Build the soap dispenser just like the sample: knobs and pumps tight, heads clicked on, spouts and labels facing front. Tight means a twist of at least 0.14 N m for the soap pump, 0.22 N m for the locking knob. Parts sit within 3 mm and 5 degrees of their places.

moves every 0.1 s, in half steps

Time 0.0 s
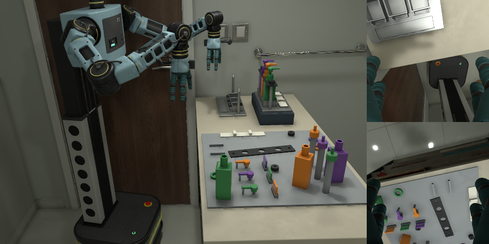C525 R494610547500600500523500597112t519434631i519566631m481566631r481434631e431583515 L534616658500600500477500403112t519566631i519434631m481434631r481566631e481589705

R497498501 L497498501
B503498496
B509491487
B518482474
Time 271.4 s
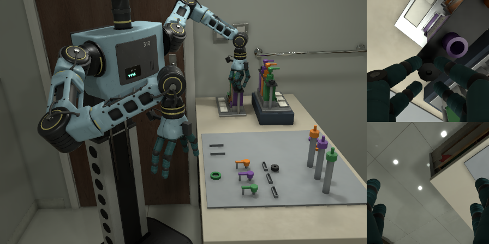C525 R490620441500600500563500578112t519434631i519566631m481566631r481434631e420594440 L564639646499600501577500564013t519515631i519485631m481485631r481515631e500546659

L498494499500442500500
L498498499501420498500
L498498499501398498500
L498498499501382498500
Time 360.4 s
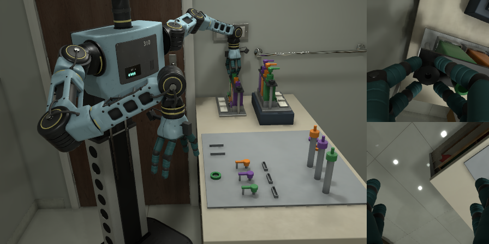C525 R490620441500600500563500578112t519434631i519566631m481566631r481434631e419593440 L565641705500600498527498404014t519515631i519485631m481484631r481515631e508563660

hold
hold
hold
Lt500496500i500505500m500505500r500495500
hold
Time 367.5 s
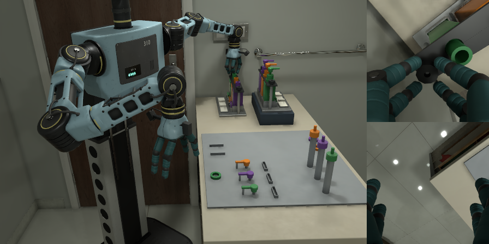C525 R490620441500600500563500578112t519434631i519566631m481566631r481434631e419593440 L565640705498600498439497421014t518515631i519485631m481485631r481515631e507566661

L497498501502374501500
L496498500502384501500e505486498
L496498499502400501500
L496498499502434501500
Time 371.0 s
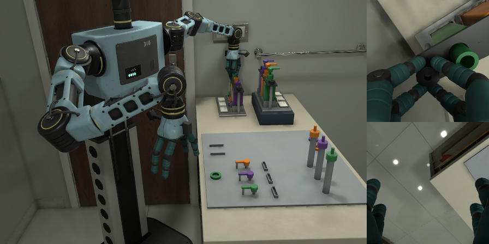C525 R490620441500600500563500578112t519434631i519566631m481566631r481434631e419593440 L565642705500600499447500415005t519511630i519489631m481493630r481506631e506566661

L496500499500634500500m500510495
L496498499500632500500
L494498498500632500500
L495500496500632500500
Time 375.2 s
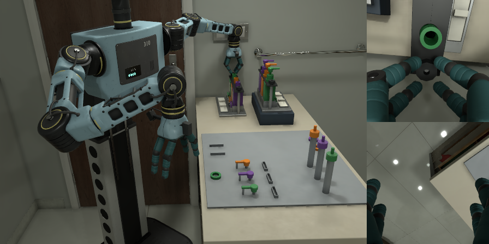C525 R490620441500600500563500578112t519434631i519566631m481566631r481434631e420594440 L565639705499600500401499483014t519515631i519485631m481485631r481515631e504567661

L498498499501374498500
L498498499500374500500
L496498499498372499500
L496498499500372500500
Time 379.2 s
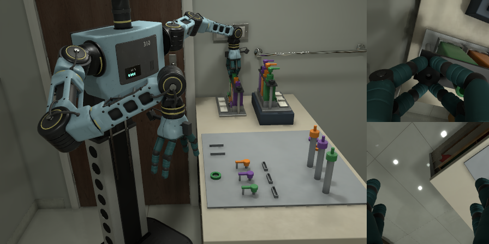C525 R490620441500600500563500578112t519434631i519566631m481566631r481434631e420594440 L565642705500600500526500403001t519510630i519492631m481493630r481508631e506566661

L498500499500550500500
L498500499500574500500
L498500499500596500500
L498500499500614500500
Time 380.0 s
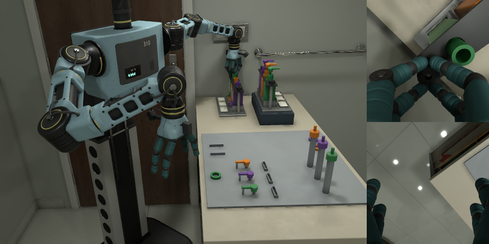C525 R490620441500600500563500578112t519434631i519566631m481566631r481434631e420594440 L565642705500600499425499434001t519509630i519492631m481493630r481508631e506568661

L498500499500632500500
L498500499500632500500
L496498499500632500500
L496498499500632500500
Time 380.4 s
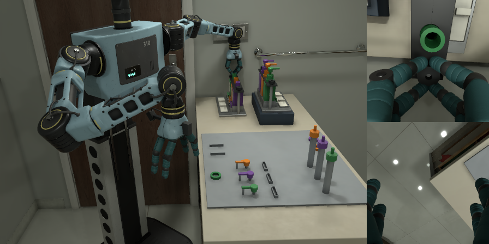C525 R490620441500600500563500578112t519434631i519566631m481566631r481434631e420594440 L566642705499600500400499506001t519509630i519492631m481493630r481508631e505569661

L496500500500632500500
L496500500500632500500
L496500500500634500500
L497500501500634500500t499495498i500510496m500511495
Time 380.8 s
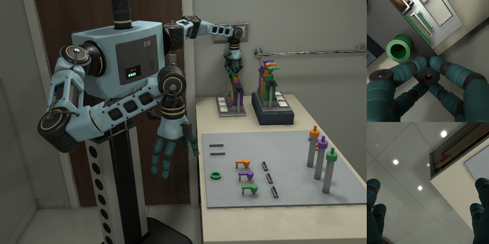C525 R490620441500600500563500578112t519434631i519566631m481566631r481434631e419594440 L565642705499600500433499574001t519509630i519492631m481493630r481508631e505570661

L497498501500632500500
L497500501500632500500
L497500501500618500500
L497500501500596500500
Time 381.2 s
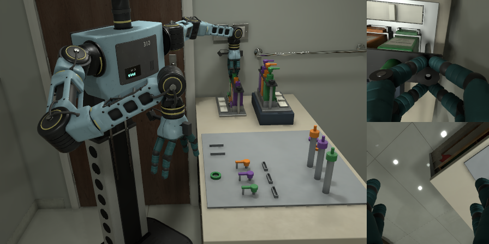C525 R490620441500600500563500578112t519434631i519566631m481566631r481434631e420594440 L565642705500600500502500600001t519509630i519492631m481493630r481508631e504571661

L497500501500564500500
L497500501500534500500
hold
hold
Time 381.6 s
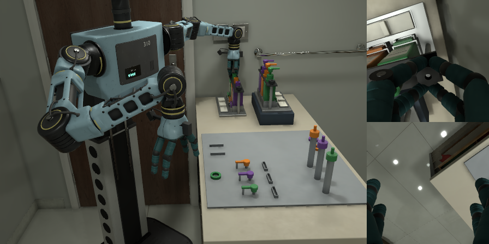C525 R490620441500600500563500578112t519434631i519566631m481566631r481434631e420594440 L565642705499600500530500595001t519509630i519492631m481493630r481508631e504571661

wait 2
L497498501500500500500t500498499i500505498m500506498r500494498
Lt500501500i500501500m500501500r500501500
Lt500502500i500498500m500498500r500502500
Lt500504500i500496500m500496500r500504500
Lt500504500i500496500m500496500r500504500
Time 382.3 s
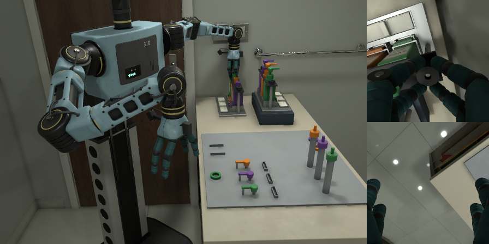C525 R490620441500600500563500578112t519434631i519566631m481566631r481434631e420594440 L565642705499600500531500595005t519511630i519489632m481491631r481510631e504571661

hold
Lt500501500i500497500m500497500
hold
L496496499500496500500m500498499
L498490499501490498500i500500499
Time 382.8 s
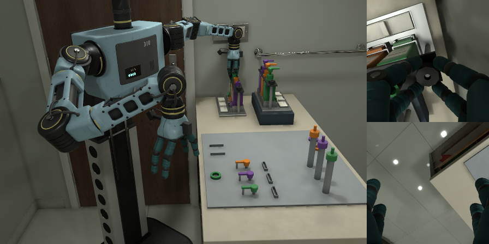C525 R490620441500600500563500578112t519434631i519566631m481566631r481434631e420594440 L565642705499600500530500595012t519514630i519486632m481487631r481513631e504571661

L497486501501480498500m500500499
L497482501501468498500i500499499m500499500r500502499
L496484500500452500500i500499500
L496488500500434500500m500499501
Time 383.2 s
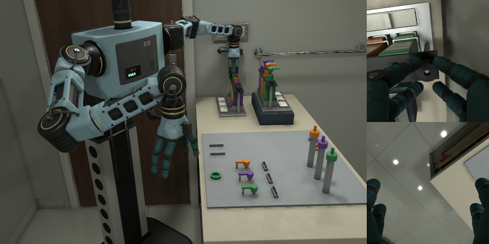C525 R490620441500600500563500578112t519434631i519566631m481566631r481434631e420594440 L565639705500600501509499600012t519514630i519485631m481486630r481515631e504570662

L498494499500414500500t499501500m500499501r500501500
L498498499500394500500m500499501
L498498499500382500500
L496498499500376500500
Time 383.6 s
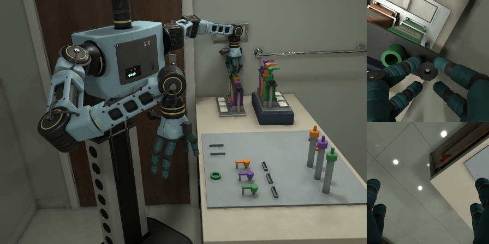C525 R490620441500600500563500578112t519434631i519566631m481566631r481434631e420594440 L565639705499600500459499591014t518514630i519485631m481485631r481515631e504570661

L496498499500374500500
L496498499500372500500
L498498499500372500500t500500501
L498498499500372500500
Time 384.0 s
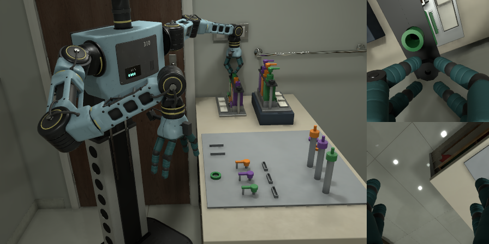C525 R490620441500600500563500578112t519434631i519566631m481566631r481434631e419594440 L565639705499600500405499530014t518515631i519485631m481485631r481515631e504569661

L498500499500372500500
L498500499501372498500
L496498499501372498500
L496498500501374498500
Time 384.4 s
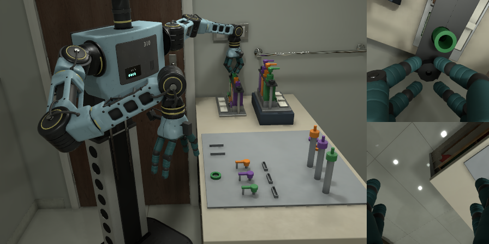C525 R490620441500600500563500578112t519434631i519566631m481566631r481434631e420594440 L566639705499600500410499457014t518515631i519485631m481485631r481515631e505568661

L496498500500374500500
L497498501500372500500
L498498499500372500500
L498498499500372500500
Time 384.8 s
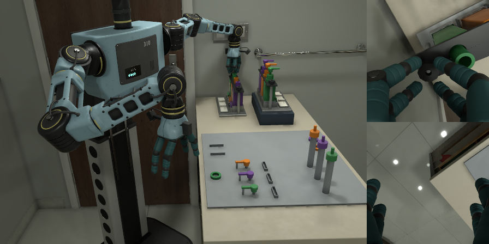C525 R490620441500600500563500578112t519434631i519566631m481566631r481434631e419594440 L565639705500600499454499411014t518515631i519485631m481485631r481515631e505567661

L496498499501380498500
L496498499501390498500
L496498500501416498500
L497498501500450500500
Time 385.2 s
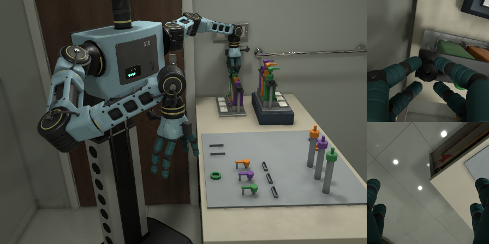C525 R490620441500600500563500578112t519434631i519566631m481566631r481434631e419594440 L565639705500600500517500402014t518515631i519485631m481485631r481515631e505566661

hold
hold
hold
L496498499
hold
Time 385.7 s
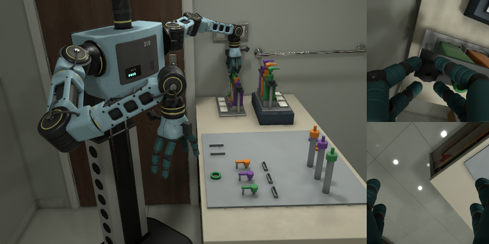C525 R490620441500600500563500578112t519434631i519566631m481566631r481434631e420594440 L565639705500600500527500404014t518515631i519485631m481485631r481515631e505566661

hold
L494504498
L494508500
L492514499
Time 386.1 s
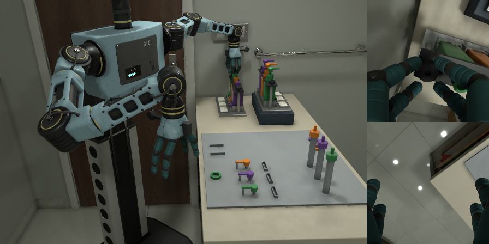C525 R490620441500600500563500578112t519434631i519566631m481566631r481434631e419594440 L565640705500600500526500404014t518515631i519485631m481485631r481515631e505567661

L494514498
L494510498
L496504499
hold
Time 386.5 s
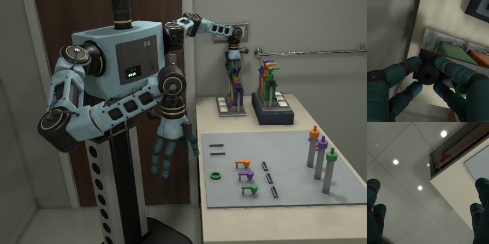C525 R490620441500600500563500578112t519434631i519566631m481566631r481434631e419594440 L565642705500600500526499404014t518515631i519485631m481485631r481515631e505567661

Lt500501499
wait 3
Lt500497500m500505500r500496500
hold
Lt500499500m500505500r500496500
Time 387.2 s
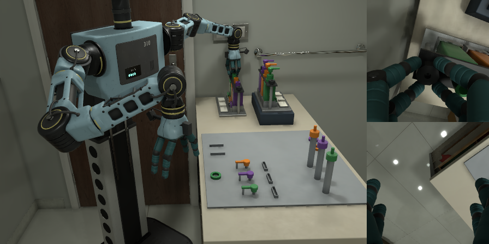C525 R490620441500600500563500578112t519434631i519566631m481566631r481434631e419594440 L565642705500600500526500404014t518514631i519485631m481488631r481513631e505567661

Lt500502500m500505500r500496500
Lm500505500r500496500
Lm500505500r500496500
Lm500504500r500496500
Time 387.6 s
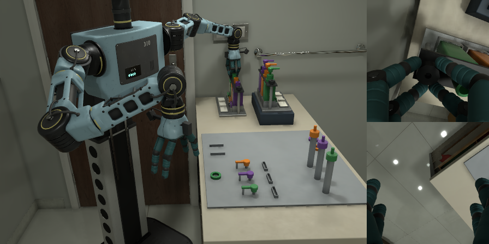C525 R490620441500600500563500578112t519434631i519566631m481566631r481434631e419594440 L564642705500600500526500404015t518516631i519484631m481493631r481509631e505567661

Lr500496500
Lt500498500i500504499m500504498r500497499
L498500499500510500500t500495498i500509497m500509495r500493496
L498500499500528500500t500497499i500505498m500506497r500496498
L498500499500550500500t500497499i500506498m500506497r500495497
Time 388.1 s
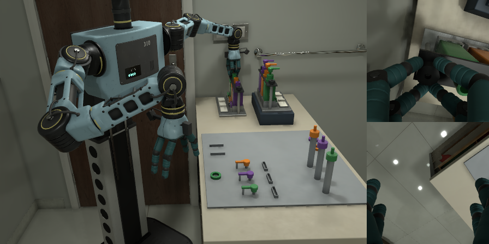C525 R490620441500600500563500578112t519434631i519566631m481566631r481434631e420594440 L565642705500600500521500402011t518514630i519487631m481495631r481507631e505567661

L496498499500572500500t500497499i500506498m500507497r500494497
L496500499500594500500i500507498m500508497r500492497
L496500499500612500500t500497499
L496500499498624499500i500509497m500509496r500491496
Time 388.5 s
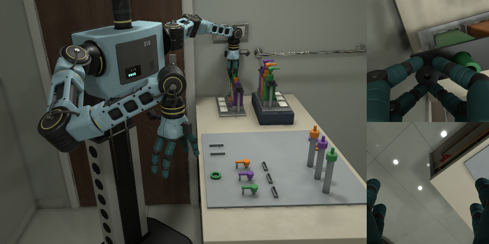C525 R490620441500600500563500578112t519434631i519566631m481566631r481434631e420593440 L565642705500600500463500407010t519512630i519487631m481495631r481507631e505568661

L496500499498630499500t500497499i500510496m500510495r500490496
L496500499500632500500t500497499i500511495m500511494r500489495
L497498497500634500500t500497499i500510496
L497498497500634500500i500510496m500511495
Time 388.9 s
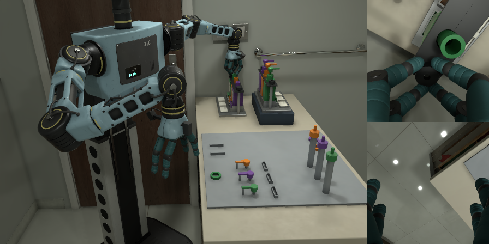C525 R490620442500600500563500578112t519434631i519566631m481566631r481434631e419594440 L565643705499600500409499459007t519511629i519488630m481495631r481507631e504569661

L497498497500634500500
L497498497500632500500
L495500496500632500500
L495498496500632500500
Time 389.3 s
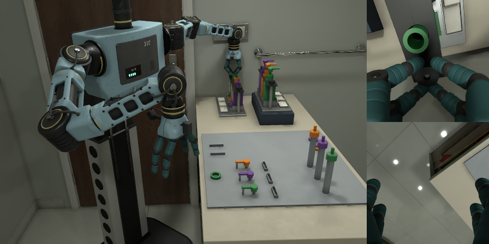C525 R490620442500600500563500578112t519434631i519566631m481566631r481434631e419593440 L565643705500600500406499534006t519510629i519488630m481495631r481507631e504570662

L495498496500632500500
L493498495499632502500
L493498495499634502500
L493498497499634502500
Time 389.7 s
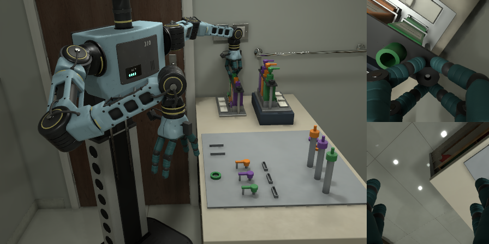C525 R490620442500600500563500578112t519434631i519566631m481566631r481434631e419593440 L565643705499600500457499590005t519510629i519489630m481496631r481507631e504571662

L491498496500634500500
L490498498500618500500m500511495
L492498499500594500500
L492498499500564500500i500508497
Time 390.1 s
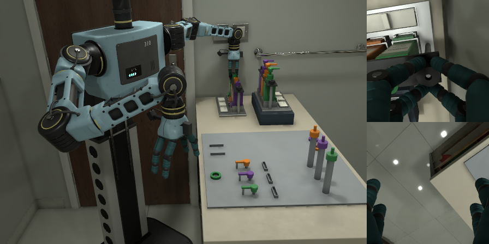C525 R490620441500600500563500578112t519434631i519566631m481566631r481434631e419593440 L565643705500600500521500598005t519511629i519490630m481496631r481508631e503572662

Lt499497499
hold
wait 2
L496498500500500500500
Lt500499500i500505498m500505497r500492496
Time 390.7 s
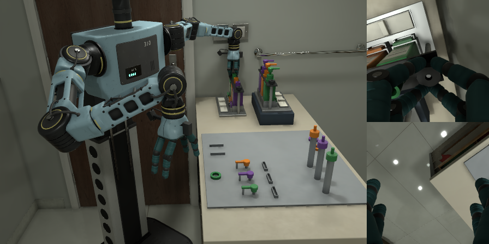C525 R490620441500600500563500578112t519434631i519566631m481566631r481434631e419593440 L565643704500600500531499595004t519511629i519490630m481497631r481508631e503572662

Lt500502501i500499500m500496499r500500499
Lt500504502i500496501m500489500r500506500
Lt499504501i500495501m500488500r500506500
Lt499504501i500495501m500489501r500507500
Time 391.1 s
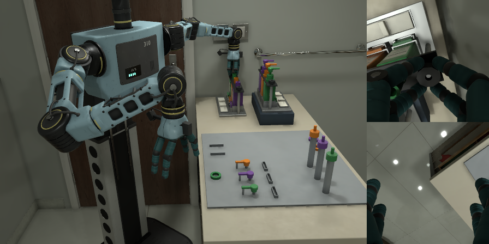C525 R490620441500600500563500578112t519434631i519566631m481566631r481434631e419593440 L565643705500600500531499595010t519514631i519487630m481489630r481512631e503572662

L496496499500498500500t499503501i500497501m500492501
L496492499500494500500t500501500i500499500m500498500
L494486500500486500500m500499500r500500501
L494480500500474500500t500499500r500499500
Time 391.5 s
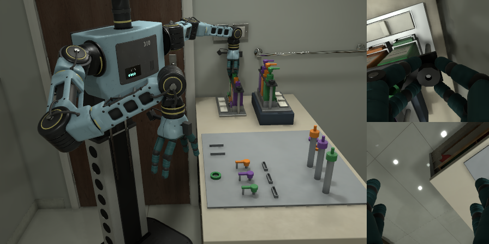C525 R490620441500600500563500578112t519434631i519566631m481566631r481434631e420594440 L565642705500600500528500596015t518516631i519485631m481484631r481516631e503572662

L494478500500460500500m500501500
L496484500500442500500r500499500
L496490499500424500500
L498496499500404500500
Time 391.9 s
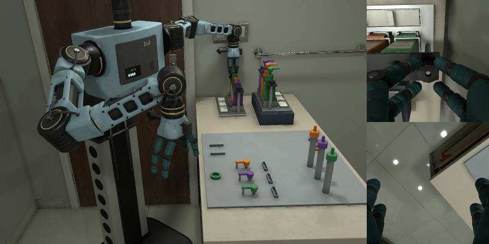C525 R490620441500600500563500578112t519434631i519566631m481566631r481434631e420594440 L564639705500600501504499600014t518515631i519485631m481484631r481515631e502570662

L498496499500388500500
L497498501500378500500
L497498501500374500500
L497498501500372500500
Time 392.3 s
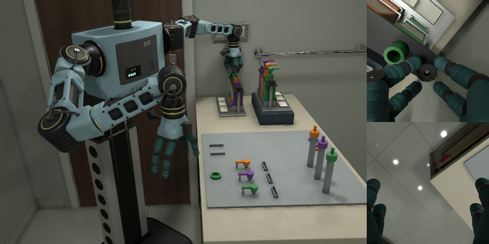C525 R490620441500600500563500578112t519434631i519566631m481566631r481434631e420594440 L565639705499600500436499577014t518515631i519485631m481484631r481515631e503570662

L496498499500372500500
L496498499500372500500
L496498499500372500500
L496498500500372500500
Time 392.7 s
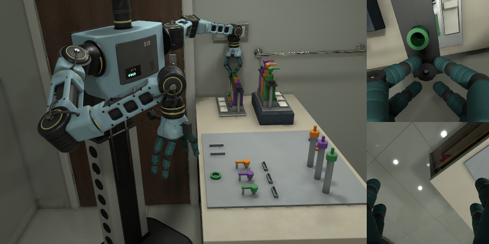C525 R490620441500600500563500578112t519434631i519566631m481566631r481434631e420594440 L565639705499600500402499521014t518515631i519485631m481485631r481515631e503569662

L496498500501372498500
L498498499501372498500
L498498499501372498500
L498498499500372500500
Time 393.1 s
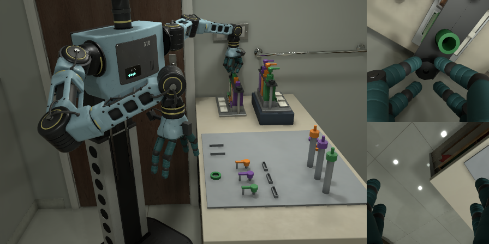C525 R490620441500600500563500578112t519434631i519566631m481566631r481434631e420594440 L565639705500600500419499441014t518515631i519485631m481485631r481515631e503568662

L497498501500372500500
L498498499500374500500
L498498499501376498500
L496498499501384498500
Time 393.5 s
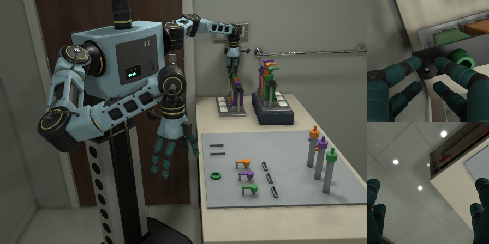C525 R490620441500600500563500578112t519434631i519566631m481566631r481434631e420594440 L565639705500600499480499402014t518515631i519485631m481485631r481515631e504568661

L496498500501400498500
L496498499500434500500
L498498499500466500500
L498498499
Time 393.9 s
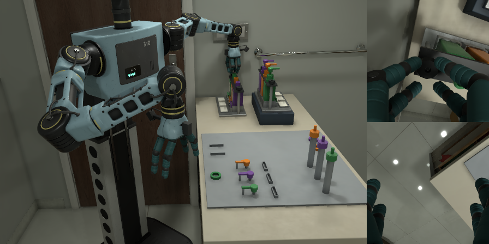C525 R490620441500600500563500578112t519434631i519566631m481566631r481434631e419594440 L564639705500600500524500403014t518515631i519485631m481485631r481515631e504567662

hold
hold
L497504501
L499510502
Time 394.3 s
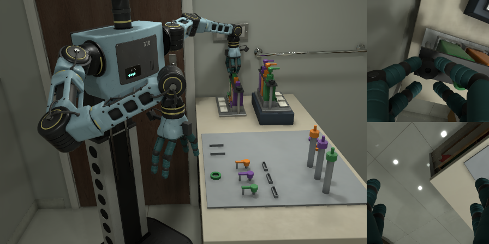C525 R490620441500600500563500578112t519434631i519566631m481566631r481434631e420593440 L565639705500600500527500404014t518515631i519485631m481485631r481515631e504567662

L501516503
L502516501
L500512500
hold
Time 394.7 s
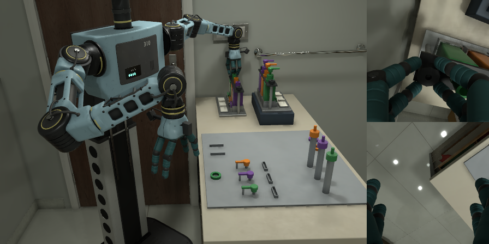C525 R490620441500600500563500578112t519434631i519566631m481566631r481434631e420594440 L565642705500600500526500404014t518515631i519485631m481485631r481515631e505568661

hold
hold
Lt500495500i500504500m500504500r500495500
hold
Lt500495500m500504500r500495500
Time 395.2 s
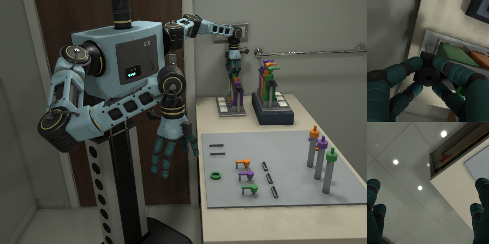C525 R490620441500600500563500578112t519434631i519566631m481566631r481434631e419594440 L565642705500600500526500404011t518513631i519486631m481486631r481513631e505569661

Lt500494500i500504501m500504501r500500499
Li500504500m500499500r500500499
Lt500494499i500505500
Lt500497499i500502499m500503499r500498499
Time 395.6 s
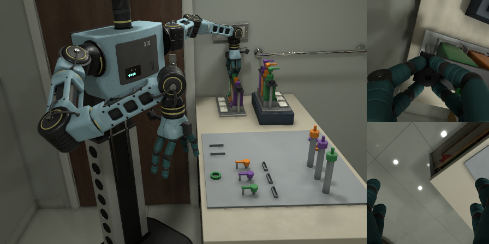C525 R490620441500600500563500578112t519434631i519566631m481566631r481434631e419594440 L565642705500600500526500404001t519508632i519490631m481487631r481513631e505569661

Lt500489495i500515493m500517493r500484494
Lt500481489i500527484m500530484r500472485
L497498501t500479487i500529481m500531481r500469481
Lt499485491i500523486m500523486r500476486
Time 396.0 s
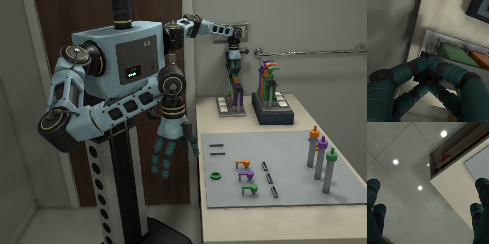C525 R490620441500600500563500578112t519434631i519566631m481566631r481434631e419594440 L565642705500600500527500404000t520504630i519493630m481495629r481509630e505569661

Lt499484491i500525485m500523486r500474485
Lt499482489i500528481m500525483r500472482
L498496499500504500500t499479487i500532477m500529479r500467478
L498498499500512500500
L499498497500518500500t498479487m500526481r500474481
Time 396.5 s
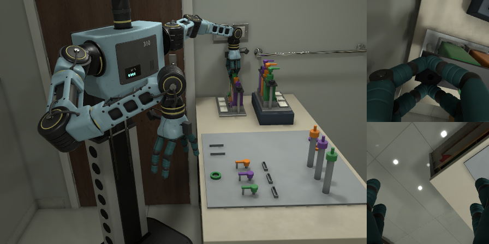C525 R490620442500600500563500578112t519434631i519566631m481566631r481434631e420593440 L565642706500600500524500403000t520503629i519494630m481496628r481503628e506569661

L500498496501522498500m500528480
L499498497501524498500
L499498497499524497500
L499498497498524499500
